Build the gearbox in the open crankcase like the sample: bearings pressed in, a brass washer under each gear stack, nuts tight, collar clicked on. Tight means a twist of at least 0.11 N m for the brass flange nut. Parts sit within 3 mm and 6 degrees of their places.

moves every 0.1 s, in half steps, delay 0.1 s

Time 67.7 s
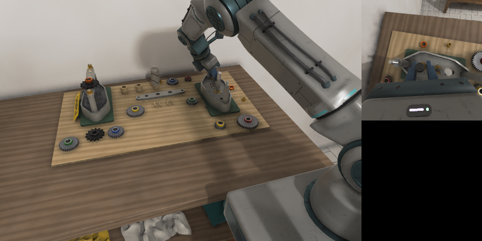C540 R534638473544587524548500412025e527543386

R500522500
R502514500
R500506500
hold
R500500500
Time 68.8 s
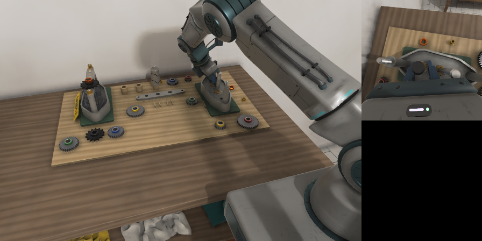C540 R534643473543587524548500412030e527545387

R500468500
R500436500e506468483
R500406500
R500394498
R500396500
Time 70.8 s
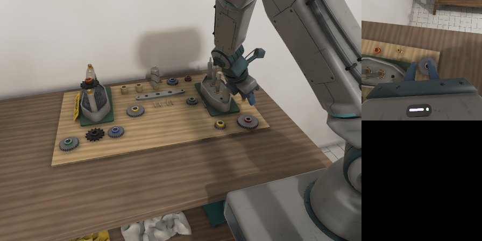C540 R560637428543587524548500412030e529518360

R507538491
hold
hold
hold
R498500500500500500507
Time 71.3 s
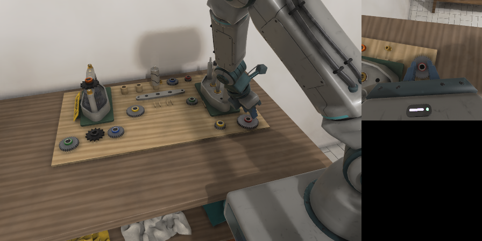C540 R561644426543587524548500412030e527521362

hold
hold
hold
hold
R500508500
R500518500
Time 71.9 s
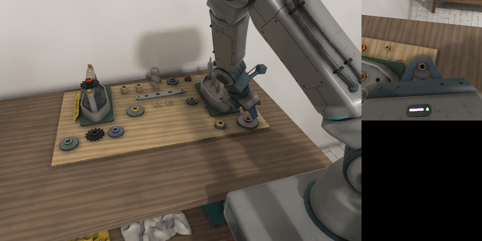C540 R561644426543587524548500412037e527521362

R500522500
R498520500
R500516500
R500514500
hold
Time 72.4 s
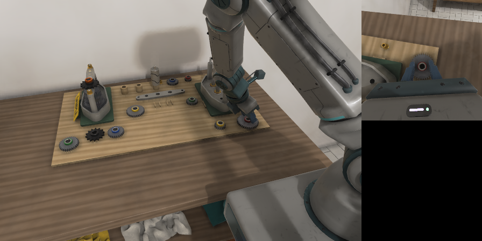C540 R561649426544587524548500412037e524525364

hold
hold
R502500500500500500463
hold
hold
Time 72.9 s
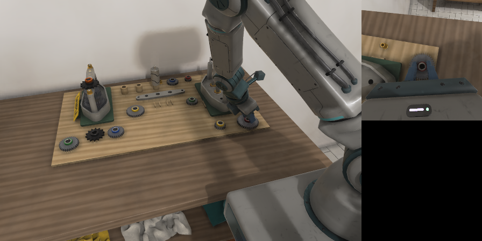C540 R561649426544587524548500412025e524525364

hold
R500482500
R500450500
R497416505
R491396511e547436457
R485392524
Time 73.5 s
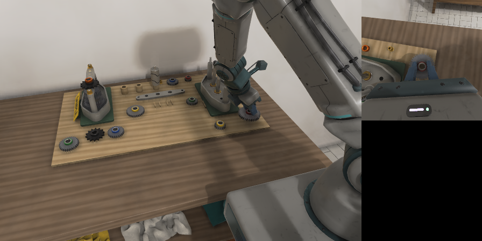C540 R560635427543587524548500412026e531515358

R479394537
R469404555
R461416570
R455432581
R452444588
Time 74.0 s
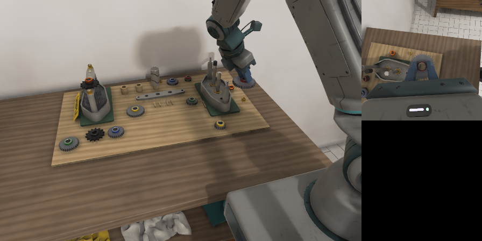C540 R553613439543587524548500412026e539508356

R448458592e480538547
R445472595e473550554
R445488595
R445502597
R455516583
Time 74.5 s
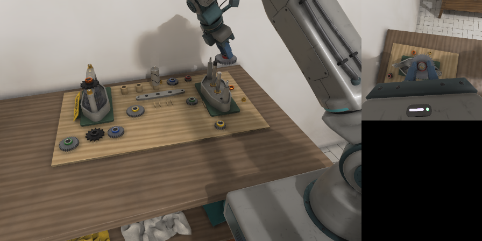C540 R540606463544587523548499412026e535518369

R466530559
R482530531
R491516511
hold
hold
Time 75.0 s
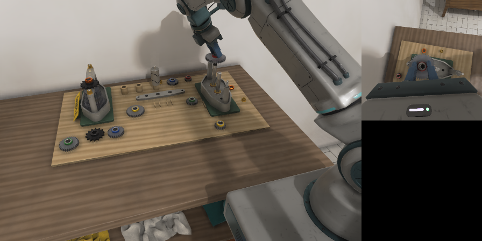C540 R534611474543587524548500412026e532531380

hold
R500500498
R500504498
R500508498
R502510498
R502512498
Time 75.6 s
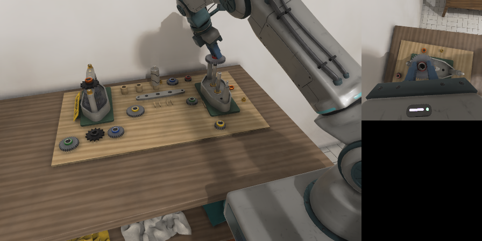C540 R534613473543587524548500412026e532531380

R500516498
R500524500
R500530500
R502538498
R500546498
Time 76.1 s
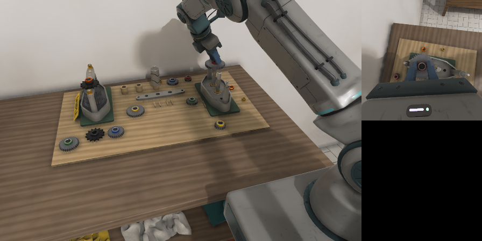C540 R534620473543587524548500412026e530534381

R500556500
R500560502e483534510
R502558500
R500548498
R500536498
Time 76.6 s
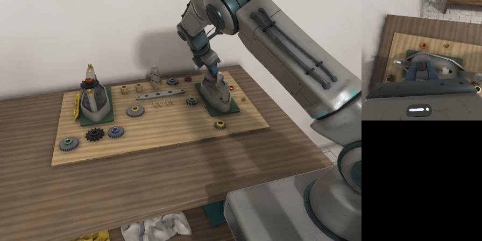C540 R534635473543587524548500412026e527541384

R500528500
R500520500
R500512500
hold
hold
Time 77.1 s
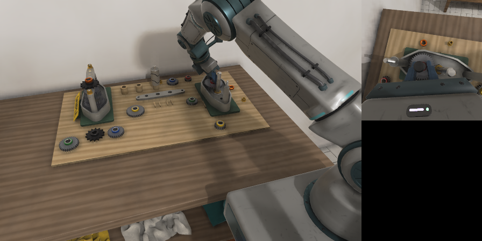C540 R534639473543587524548500412026e526544385

R500502500500500500514
R500502500500500500506
hold
hold
R500494500
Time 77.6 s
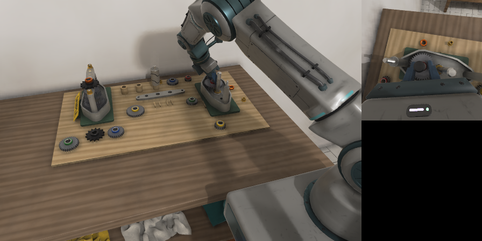C540 R534640473543587524548500412032e526544385

R500466500
R500432498
R500402498
R500392498
R498398502500498500500
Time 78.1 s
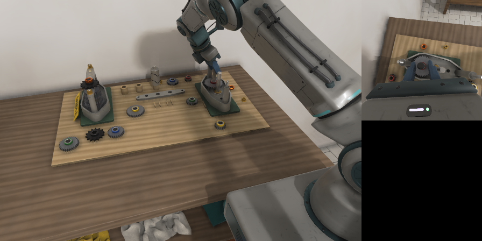C540 R534622473543587524548500412032e530535382

R493416507500494500500e512470484
R481450521500484500500
R464482533500474500500
R456512545500466498500
R452528549500462500500
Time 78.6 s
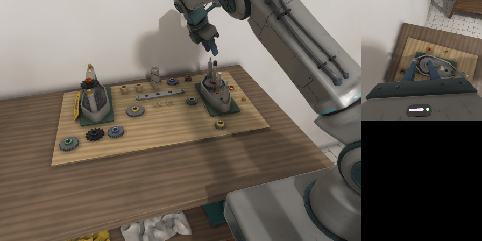C540 R528611479539587531562500422032e532533382

R449540552500460500500
R449548554500458500500
R447560552500458500500
R448570550500460502500
R452584547500464502500
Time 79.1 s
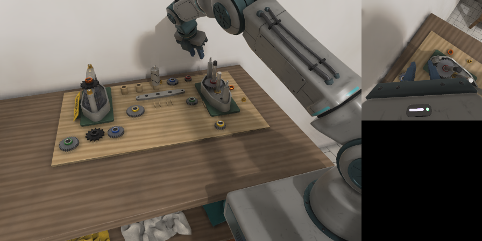C540 R515625492526587542585499448032e532546391

R459594542502468502500
R472590528502476500500
R484572514500486502500
R495540507500494502500
hold
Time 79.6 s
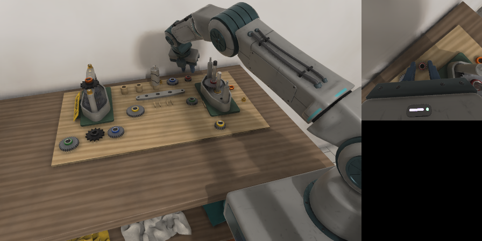C540 R508644499518587546593500464032e532560397

hold
hold
hold
R500500500500500500506
hold
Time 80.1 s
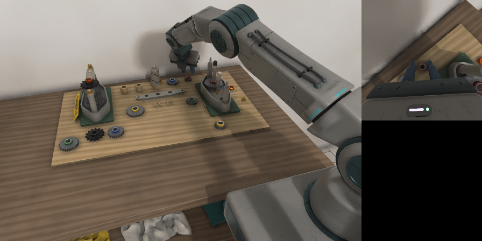C540 R508644499518587546593500464033e532560397

R500502498
R500508498
R500516498
R500522500
R502522500
